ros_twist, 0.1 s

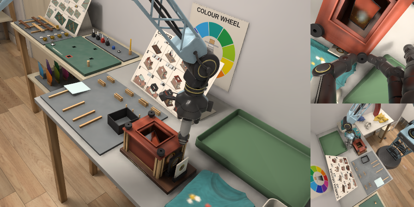R 665 -382 141, 0 1 -100, 87 50 0, 20, tips 0 -23 175, 30 100 175, 0 20 178, -30 96 176. Camera 55 -749 768, 62 52 -59, 69 -72 10

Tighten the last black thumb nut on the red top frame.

twist: {linear: {x: -0.005, y: -0.001, z: 0.022}, angular: {x: 0.00, y: 0.00, z: 0.00}}
gripper: {position: 0.017}
thumb: {thumb_x: 0.000, thumb_y: -0.014, thumb_z: 0.004}
index: {index_x: 0.000, index_y: 0.000, index_z: 0.000}
middle: {middle_x: 0.000, middle_y: 0.012, middle_z: -0.002}
ring: {ring_x: 0.000, ring_y: 0.000, ring_z: 0.000}
